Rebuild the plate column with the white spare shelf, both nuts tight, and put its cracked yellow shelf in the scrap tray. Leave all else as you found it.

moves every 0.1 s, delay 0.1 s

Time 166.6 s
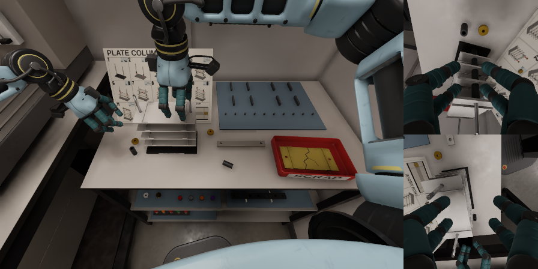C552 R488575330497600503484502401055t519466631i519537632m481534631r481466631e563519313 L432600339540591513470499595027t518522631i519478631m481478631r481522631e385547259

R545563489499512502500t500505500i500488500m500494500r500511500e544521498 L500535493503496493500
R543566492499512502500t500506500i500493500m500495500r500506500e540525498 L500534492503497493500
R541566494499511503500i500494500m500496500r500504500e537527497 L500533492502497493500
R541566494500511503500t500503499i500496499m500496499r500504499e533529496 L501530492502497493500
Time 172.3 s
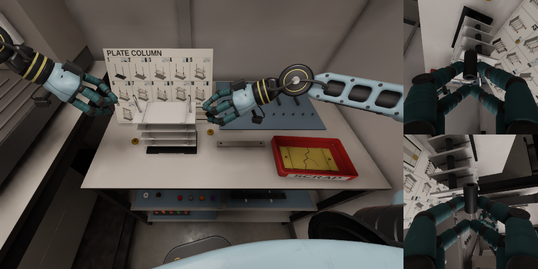C552 R506584337414550510482490402012t519486631i519514630m481505628r481493628e616549288 L438576337553582522462500593012t518514631i519485631m481493628r481506628e382543254

R488471510506495524500 L520481514
R488472510506494525500 L525488518
R487473511506494525500 L528494520
R486476512506494525500e487516517 L528497520
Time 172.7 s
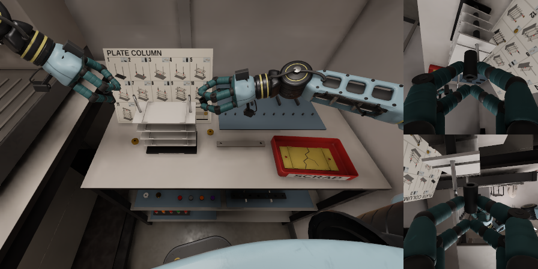C552 R502574341404527508490493401012t519486631i519514630m481505628r481493628e615552289 L443569341553582521462500593012t518514631i519485631m481493628r481506628e386540260

R483482514506495524500 L525498517
R481490515505496522500 L521499514
R482496513504497518500 L515499510
R486499509503498513500 L510500506
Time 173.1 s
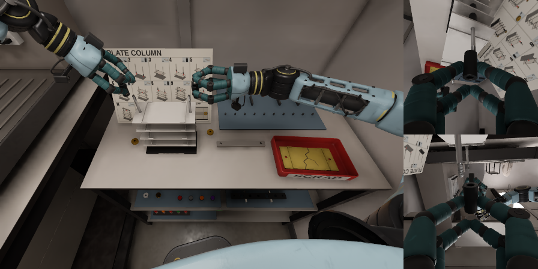C552 R497568345400501502498497400012t519486631i519514630m481505627r481493628e610557295 L451568347553582521462500593012t518514631i519485631m481493628r481506628e391538266

R492500504502499508500
hold
hold
R499499498 L500499499
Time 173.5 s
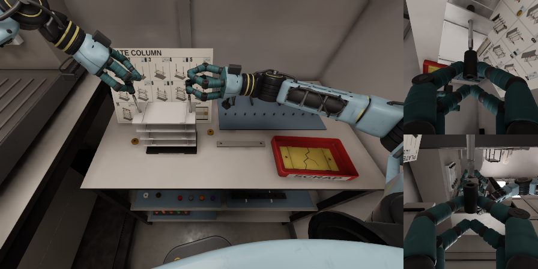C552 R494567348401490500500500400012t519486631i519514630m481505627r481493628e607562298 L454568349553582522462500593012t518514631i519485631m481493628r481506628e393538268

L500499499
hold
hold
hold
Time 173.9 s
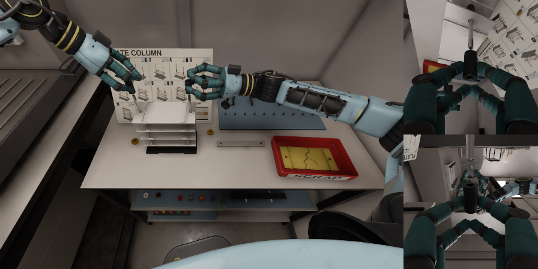C552 R494567348401489500500500400012t519486631i519514630m481505628r481493628e606562298 L454568349553582522462500592012t518514631i519485631m481493628r481506628e393538268

R498499498
hold
hold
hold
hold
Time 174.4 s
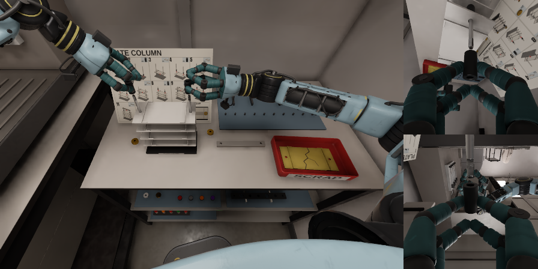C552 R493567348401489500500500400012t519486631i519514630m481505627r481493628e606563298 L454568349553582522462500592012t518514631i519485631m481493628r481506628e393538268

hold
R500502498 L499501499
R500504498 L499503499500500499500
R501506499 L498505499
R501507499 L499506498
R500507499 L499507498
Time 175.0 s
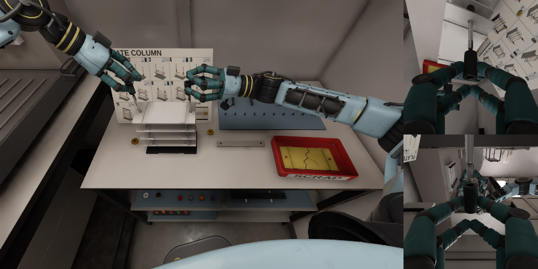C552 R493568348401489500500500400012t519486631i519514630m481505628r481493628e606563298 L453569349553582522462500592012t518514631i519485631m481493628r481506628e393539268

R500507498 L500507498
R500507498 L500508498
R500506498 L500507498
hold
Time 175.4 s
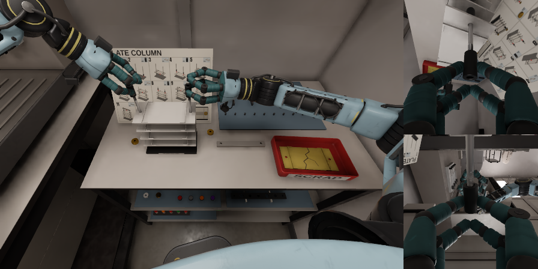C552 R493571348401489500500500400012t519486631i519514630m481505627r481493628e606564298 L453571349553582522462500592012t518514631i519485631m481493628r481506628e392540268

hold
R500500499
hold
hold
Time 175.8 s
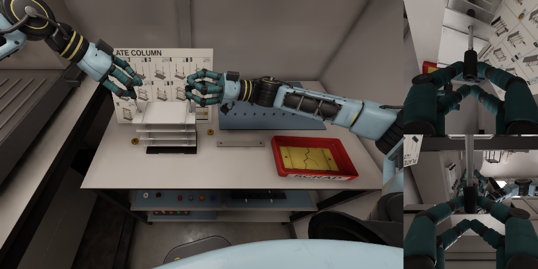C552 R493572348401489500500500400012t519486631i519514630m481505628r481493628e606564298 L453573349553582522462500592012t518514631i519485631m481493628r481506628e392540268

R500504499 L500504499
R500509498 L500509499
R500516498 L500516499
R500521499 L500522499t500491497i500518492
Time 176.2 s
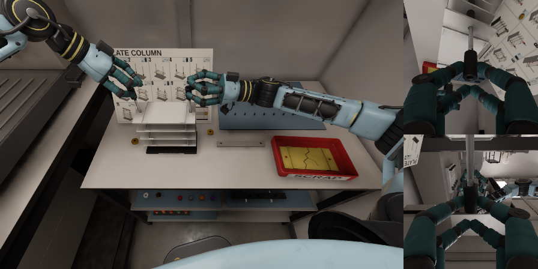C552 R493573348401489500500500400012t519486631i519514630m481505628r481493628e606565298 L453574349553582522462500592012t518514631i519485631m481493628r481506628e392541268

R500528499 L500529498
R499534499 L500533498
R499531498 L499530498
R500524499t500507497i500489496m500496498r500505498 L499523499t500493498i500513495m500504498r500495498
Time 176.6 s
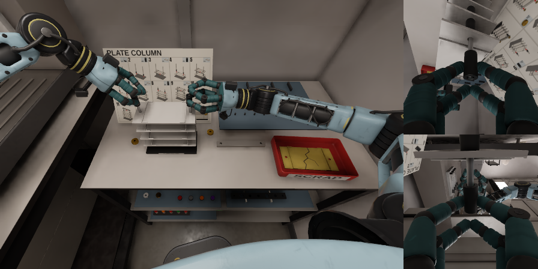C552 R493581348401489500500500400012t519486631i519514630m481505627r481493628e604568298 L453582349553582522462500593012t518514631i519486631m481493628r481506628e391544268

R500513498t500502499i500496499m500499499r500502499 Lt500497499i500504498m500502499r500498499
Rt500499500i500501500m500502501r500498501 Lt500501500i500499500m500499500r500501500
R498502499t500497500i500503500m500504501r500496501 L499502499t500503500i500497500m500497500r500503500
Rt500495500i500505500m500506501r500493501 Lt500505500i500495500m500495500r500505500
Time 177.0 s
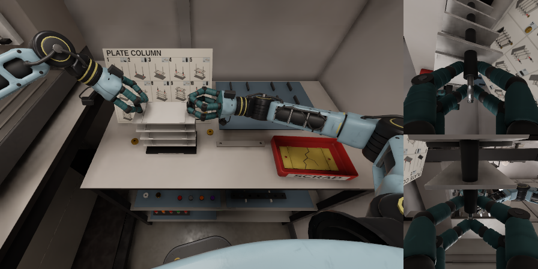C552 R494587348401489500500500400014t519485631i519515631m481505627r481494627e603571298 L453588349553582522462500592014t518515631i519484631m481493628r481506628e391546268

Rt500493500i500508500m500515503r500487502 Lt500508500i500492500m500490502r500511502
Rt500495500i500505500m500517503r500487502 Lt500505499i500495500m500489502r500512502
Rm500513503r500491502 Lm500491502r500510502
Rm500506501 Lm500494502r500507502
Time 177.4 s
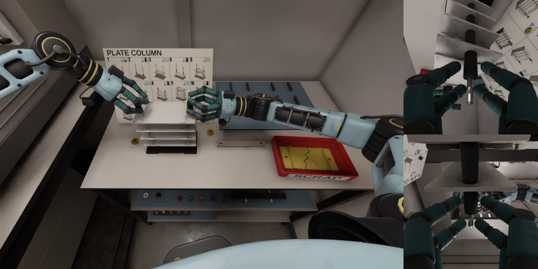C552 R493587348401489500500500400027t519478631i519522631m481516629r481483629e603571298 L453588349553582522462500592027t518522631i519478631m481485629r481515629e391546268

Rm500501501r500498501
Lt500500501
Lm500499500
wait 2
R507497499 L499499498
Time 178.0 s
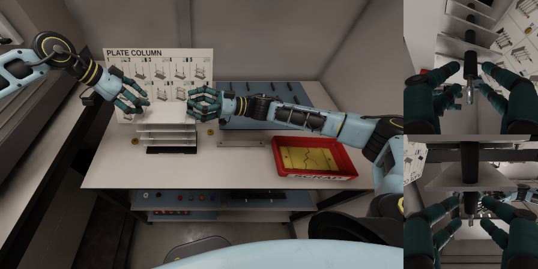C552 R493587348401489500500500400028t519478631i519522631m481522631r481479631e603571298 L453588349553582522462500592028t518522631i519478631m481479631r481521631e391546268

R515494498 L498499497
R529489498 L495498496
R538486498500499499500t500496500i500504500m500504500r500495500 L493497495
R539489499500499496500 L489495494
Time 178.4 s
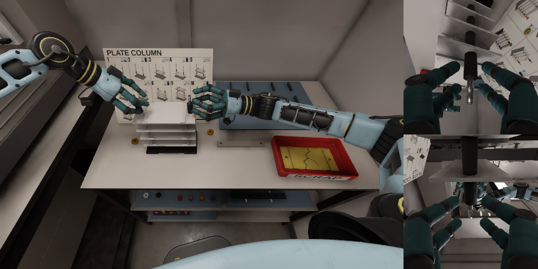C552 R499586348401490501499500400028t519478631i519522631m481522631r481479631e606569297 L452588349553582522462500592028t518522631i519478631m481478631r481521631e391546267

R533496498500499492500 L486494493
R524506498500499486500 L482493492
R519513498500500481500 L480492491
R518519498500500477500 L479491491
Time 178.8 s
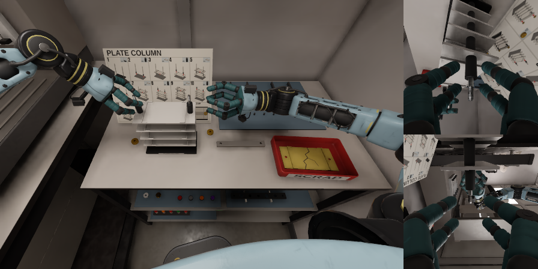C552 R509585347400499500500500400036t519474631i519526631m481525631r481474631e611564292 L448586347553582522462500592028t518522631i519478631m481478631r481521631e388546265

R518521498500500475500 L480491491t500502500i500498500m500498500r500503500
R518522498500500474500 L482492492499500501500
R518522498500500473500 L485493493499501502500m500498500
R518522498500500473500 L489494496499501503500e501492501
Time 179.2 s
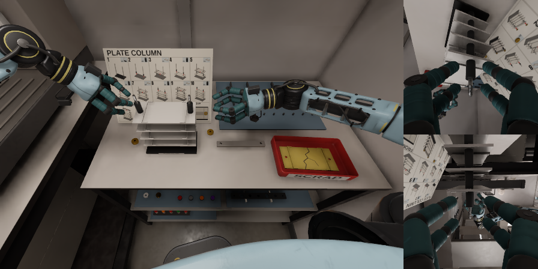C552 R515592347403525500500500400036t519474631i519526631m481526631r481474631e614559289 L442584344553582522462500592031t518524631i519476631m481477631r481524631e386546261

R518522498500500473500 L491494497498502504500
R518522498500500473500e499487504 L493494498498503505500
R518522498500500473500e498490504 L493493498498503507500
R517522498500500473500e496491507 L493493498498504508500
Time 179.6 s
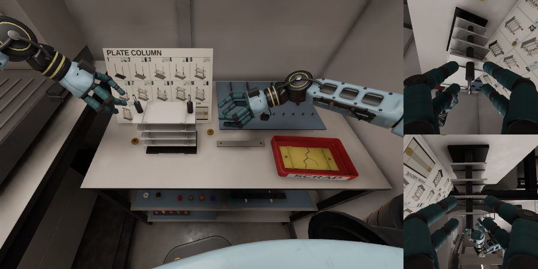C552 R521600347414552500500499400036t519474631i519526631m481526631r481474631e615555289 L439582344550585519464501593032t518524631i519476631m481476631r481524631e386543261

R517522498500500473500e495492509 L493493499498504509500
R516522498500500473500e493492511 L493492499498504509500
R516522498501500473500e492493512 L492492499497504509500
R516523498500500473500e490495514 L492492499497504509500
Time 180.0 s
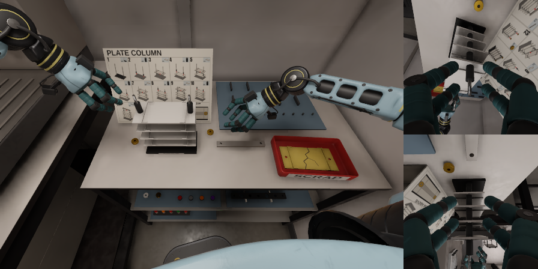C552 R526608346433574500500499400036t519474631i519526631m481526631r481474631e614552290 L436580344543589515468500595032t518524631i519476631m481476631r481524631e388541263

R516523498500500472500 L492493499497504510500
R516523498500500472500 L492493499498504509500
R516523498500500472500 L493493499498504509500
R516523498500500473500 L493493498498504508500
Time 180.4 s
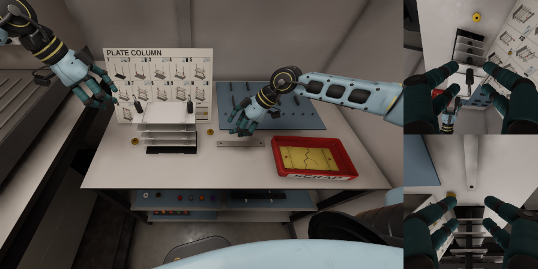C552 R532616346457590500500499400036t519474631i519526631m481526631r481474631e611551294 L434578344534593510472500596032t518524631i519476631m481476631r481524631e390538265

R516523498500500473500 L494494498498504507500
R515523497500499474500 L495495499498503505500
R514521497500499476500 L496497499499502504500
R511517497500499480500 L497497499499501503500
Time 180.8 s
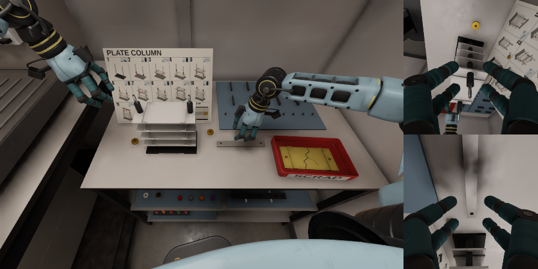C552 R538624346484599500500499400036t519474631i519526631m481526631r481474631e606550300 L432576343528596507476500597032t518524631i519476631m481476631r481524631e393536267

R508512498500500486500
R504507498500500491500
L500499498500500501500
hold
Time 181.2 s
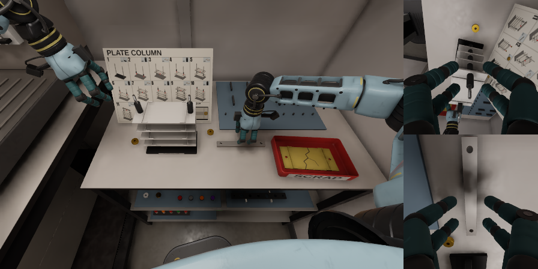C552 R541628346500600499500499400036t519474631i519526631m481526631r481474631e602550304 L431576343526596506477500597032t518524631i519476631m481476631r481524631e393535268

hold
R500499499
hold
R500502499
R500508499501500501500
R500517499
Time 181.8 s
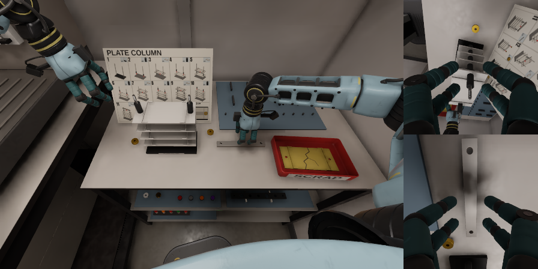C552 R541628346501600499500499400036t519474631i519526631m481526631r481474631e601550304 L431576343525597506477500597032t518524631i519476631m481476631r481524631e394535268

R500527499501499501500
R500530499
R500526499
R500517499t500511500i500488500m500488500r500511500
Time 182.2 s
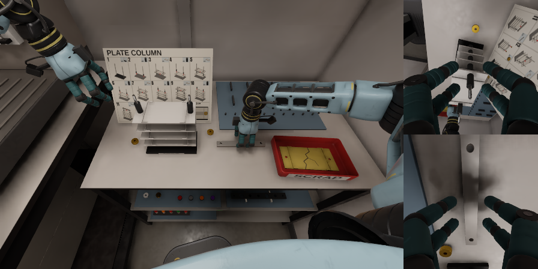C552 R541635346500600500501500400036t519474631i519526631m481526631r481474631e600553305 L431576343525597506477500597032t518524631i519476631m481476631r481524631e393535268

R500509499
R500505498t500511500i500489500r500511500
Rt500503499i500495498m500494498r500505498
Rt500509496i500485494m500484493r500515494
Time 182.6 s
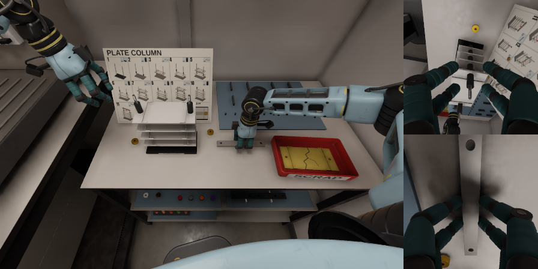C552 R541639346500600500501500400020t519482631i519518632m481518632r481481631e600554306 L431576343525597506477500597032t518524631i519476631m481476631r481524631e394535268

Rt500516492i500475487m500474486r500525487
Rt500517492i500474487m500474486r500526487
R500500499
R500499499i500476488m500475487
R500493499
R500485499
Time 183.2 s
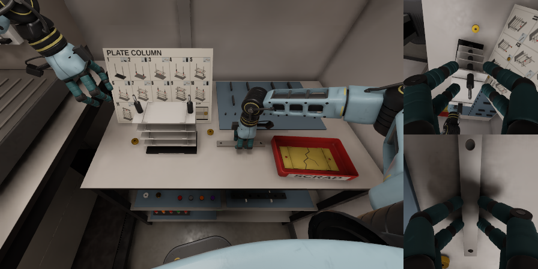C552 R541640346500600500501500400018t519483630i519517630m481516630r481482630e600555306 L431576343525597506477500597032t518524631i519476631m481476631r481524631e394535268

R500470499
R499457498e506484497
R493446496e502479498
R487440494e500480500
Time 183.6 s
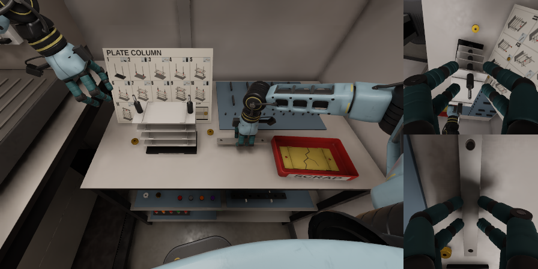C552 R541633345500600500501500400018t519483630i519517630m481516631r481482630e601552304 L431576343525597506477500597032t518524631i519476631m481476631r481524631e393535268

R478437491e494479504
R472435489
R469434488
R467434487
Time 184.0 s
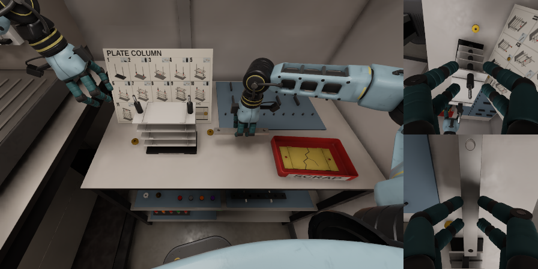C552 R535614344499600501501501400018t519483630i519517630m481516631r481482630e601546305 L431576343525597506477500597032t518524631i519476631m481476631r481524631e393535268

R467434487
R467434486
R465435487
R461437488e466470512
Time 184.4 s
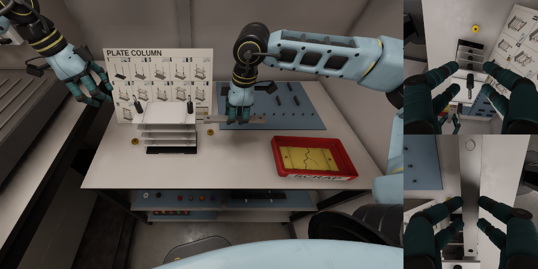C552 R525594340500600501501501400018t519483630i519517630m481516631r481482630e595539308 L431576343525597506477500597032t518524631i519476631m481476631r481524631e394535268

R454445493500501500500
R446454498
R438469505
R433483510
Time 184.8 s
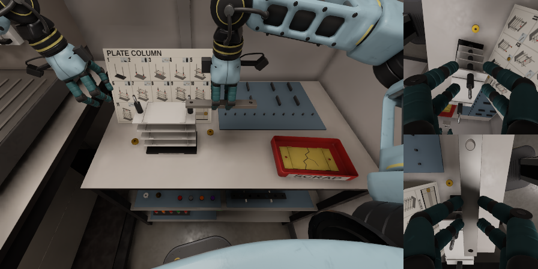C552 R514577338500600501500501400018t519483630i519517630m481516631r481482630e583530312 L431576343525597506477500597032t518524631i519476631m481476631r481524631e393535268

R431495515
R431503517
R434506518
R439507517
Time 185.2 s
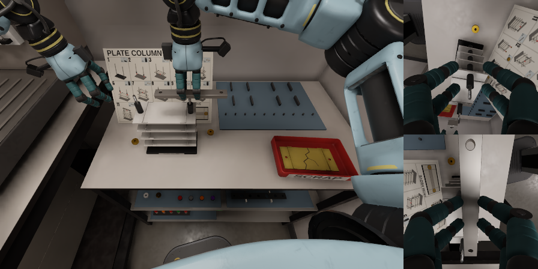C552 R491572342501600500500500400018t519483630i519517630m481516631r481482630e562527316 L431576343525597506477500597032t518524631i519476631m481476631r481524631e394535268

R452506513
R466505509
R482502505
hold
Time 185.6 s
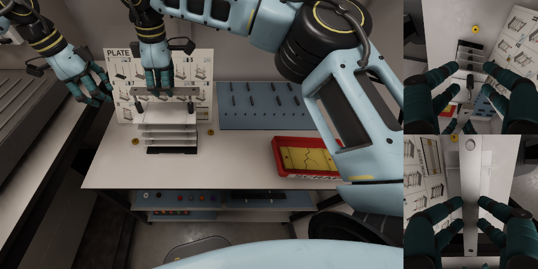C552 R474574347501600499500499400018t519483630i519517630m481516631r481482630e543529315 L431576343525597506477500597032t518524631i519476631m481476631r481524631e394535268

hold
R502500500
hold
hold
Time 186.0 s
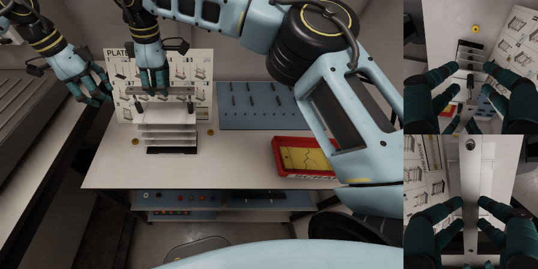C552 R471574348500600500500500400018t519483630i519517630m481516631r481482630e540529314 L431576343525597506477500597032t518524631i519476631m481476631r481524631e394535268

hold
hold
R503499499
hold
R503499499
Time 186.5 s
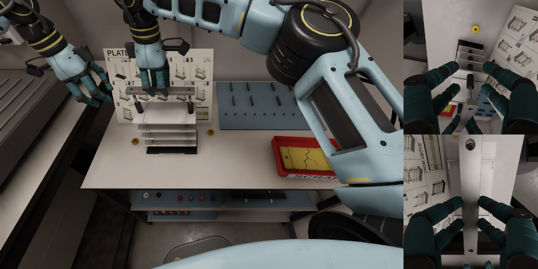C552 R471574348500600501500501400018t519483630i519517630m481516631r481482630e540529314 L431576343525597506477500597032t518524631i519476631m481476631r481524631e394535268

hold
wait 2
R501501498499499500500
R501504498
R501506498
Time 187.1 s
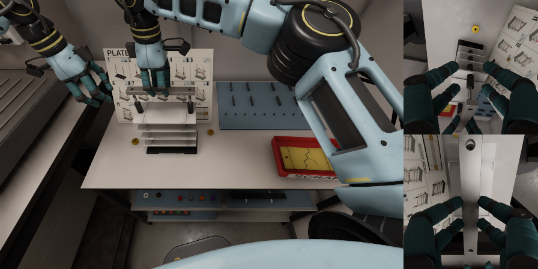C552 R472574348500600500500500400018t519483630i519517630m481516631r481482630e541529314 L431576343525597506477500597032t518524631i519476631m481476631r481524631e394535268

R501507498
R501507498
R501506498
R502504498
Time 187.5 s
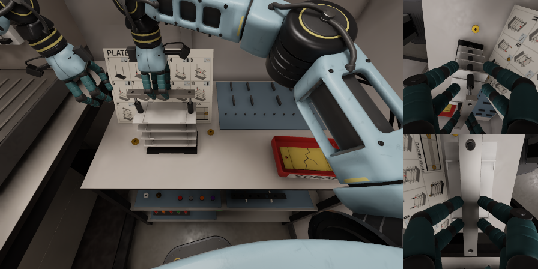C552 R471577347500600500501500400018t519483630i519517630m481516631r481482630e541530315 L431576343525597506477500597032t518524631i519476631m481476631r481524631e394535268

R502502499
hold
hold
hold
R501503498
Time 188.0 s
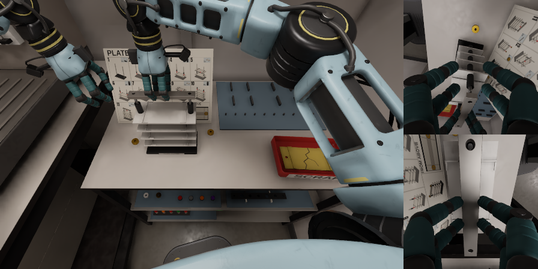C552 R472578348500600500501500400018t519483630i519517630m481516631r481482630e541531315 L431576343525597506477500597032t518524631i519476631m481476631r481524631e394535268

R501507498
R501512498
R502515499
R502514499
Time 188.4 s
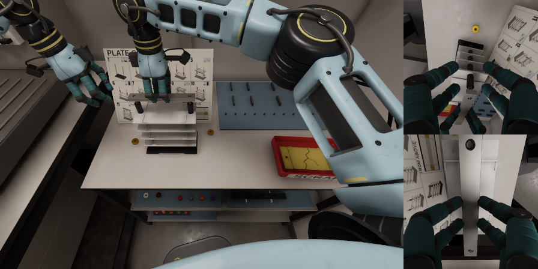C552 R471581347500600500501500400018t519483630i519517630m481516631r481482630e541532315 L431576343525597506477500597032t518524631i519476631m481476631r481524631e394535268

R502512499t500512495i500481491m500481491r500520491
Rt500504499i500493498m500493498r500507498
Rt500499500i500501500m500501500r500499500
Rt500497500i500503500m500503500r500497500
